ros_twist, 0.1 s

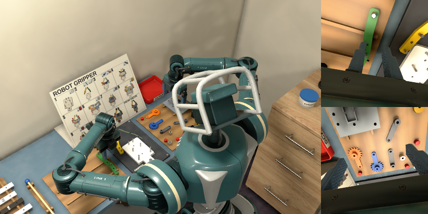R 466 -259 136, 0 1 -100, -100 -1 0, 110. L 450 140 61, 0 0 -100, 8 -100 0, 30. Base. Camera -429 694 1386, 51 -49 -71, -67 -74 3

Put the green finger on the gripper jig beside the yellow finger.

right_twist: {linear: {x: 0.000, y: 0.000, z: 0.000}, angular: {x: 0.00, y: 0.00, z: 0.00}}
right_gripper: {position: 0.110}
left_twist: {linear: {x: -0.019, y: 0.035, z: -0.048}, angular: {x: -0.01, y: 0.01, z: 0.15}}
left_gripper: {position: 0.030}
cmd_vel: {linear: {x: 0.000, y: 0.000}, angular: {z: 0.00}}
